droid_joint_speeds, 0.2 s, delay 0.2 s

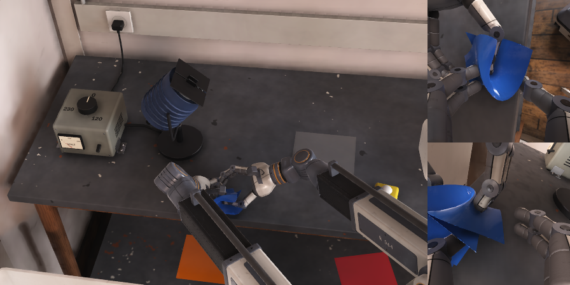R joints 6 72 126 71 -56 -26, 699 -47 22, 53 73 -43, 84 -42 34, 40, tips 0 -29 145, 12 28 146, -12 28 146. L joints -4 85 188 32 -82 -46, 666 2 36, 4 -53 -85, -69 60 -41, 44, tips 0 31 145, 12 -31 147, -12 -31 147. Torso joints 664. Camera -282 581 1453, 59 -36 -73, -57 -82 -6

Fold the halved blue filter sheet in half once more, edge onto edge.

[0.00, 0.00, 0.000, 0.00, 0.00, 0.00, 0.66, 0.000, 0.000, 0.000, 0.000, 0.000, 0.000, 0.000, 0.000, 0.000, 0.00, 0.00, 0.000, 0.00, 0.00, 0.00, 0.71, 0.000, 0.000, 0.000, 0.000, 0.005, 0.002, 0.000, 0.005, 0.001, 0.000]
